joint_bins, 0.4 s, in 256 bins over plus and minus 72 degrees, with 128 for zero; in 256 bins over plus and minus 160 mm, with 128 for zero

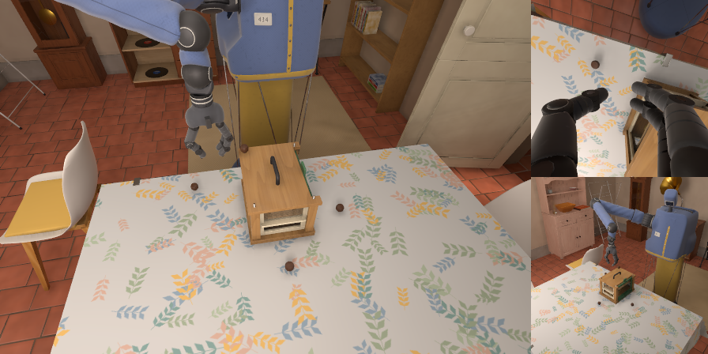R joints 119 53 -122 132 -73 6 62, 590 -291 188, 0 -1 -100, -22 97 -1, 38, tips 0 -31 176, 15 29 178, -15 30 178. Torso joints 669. Base. Camera 1288 -224 785, -67 11 -73, 16 99 0

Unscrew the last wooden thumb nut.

131 120 136 129 126 137 202 63 128 128 128 128 128 128 128 128 128 129 128 128 128
